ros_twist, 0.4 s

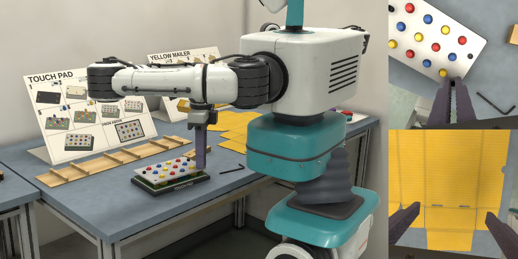R 332 -347 949, 0 0 -100, -97 23 0, 126. L 291 87 872, 0 0 -100, 43 -90 0, 9. Base. Camera -446 1027 1354, 60 -74 -30, -78 -63 0

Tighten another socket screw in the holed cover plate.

right_twist: {linear: {x: 0.000, y: 0.000, z: 0.000}, angular: {x: 0.00, y: 0.00, z: 0.00}}
right_gripper: {position: 0.126}
left_twist: {linear: {x: 0.000, y: 0.000, z: 0.000}, angular: {x: 0.00, y: 0.00, z: 0.02}}
left_gripper: {position: 0.024}
cmd_vel: {linear: {x: 0.000, y: 0.000}, angular: {z: 0.000}}
